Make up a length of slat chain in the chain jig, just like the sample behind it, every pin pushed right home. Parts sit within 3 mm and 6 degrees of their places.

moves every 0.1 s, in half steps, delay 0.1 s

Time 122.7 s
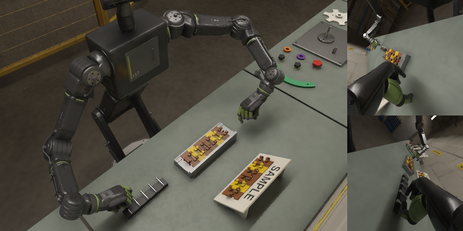C549 R449758366536593499570474567007t518531606i518562607m506543574r490540566l479539560e383731410 L577755465508597476595500532032t515486624i515421625m507457574r490460566l479460559e571689547

R495528504
R497518504
R499508503
hold
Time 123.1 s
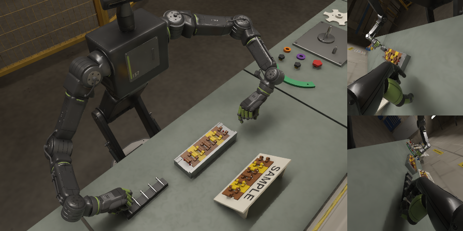C549 R448763366536593499570474566007t518531606i518562607m506543574r490540566l479539560e383733412 L577755465508597476595500532032t515486624i515421625m507457574r490460566l479460559e571689547

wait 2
Rt500503499i500498499m500500499r500500499l500500499
Rt500504500i500497500m500500501r501500500l501500500
Rt500502500i500499500m500500499l500500499
Rt500504499i500496499m500500498r500500498l500500498
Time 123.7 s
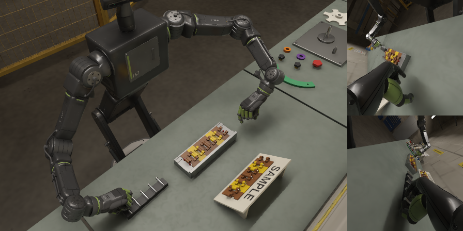C549 R448763366536593499570474566003t518534606i518560607m506543574r490540566l479539559e383733412 L577755465508597476595500532032t515486624i515421625m507457574r490460566l479460559e571689547

Rt500499500i500499500m500501500r499500500l500500501
Rt500502499i500497499m500500499r499500499l500500499
Rt500499500i500500501m500500502r500500501l500500501
Rt500503499i500497499m500500499r500500499l500500499
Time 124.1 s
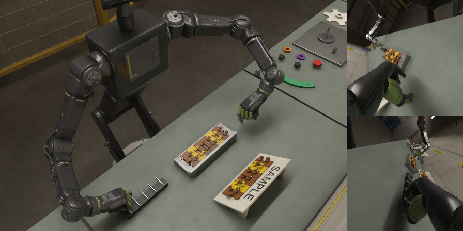C549 R448763366536593499570474566001t518535605i518558607m506544573r490540565l478539559e383733412 L577755465508597476595500532032t515486624i515421625m507457574r490460566l479460559e571689547

Rt500500501i500499500m500500501r500500501l500500501
Rt500503500i500497499m500500499r500500499l501500499
Rt501504498i501496498m500500497r500500497l501501497
hold
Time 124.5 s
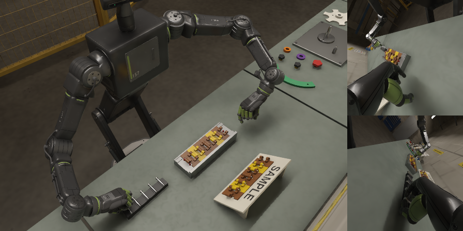C549 R448763366536593499570474566000t518536606i519557607m506543573r490540565l479539558e383733412 L577755465508597476595500532032t515486624i515421625m507457574r490460566l479460559e571689547

Rt500505497i501495497m500500497r500500497
Rm500500497r500500497l500500498
Rt500506497i501494497m500500497l500500498
Rm500500497r500501497l500501498
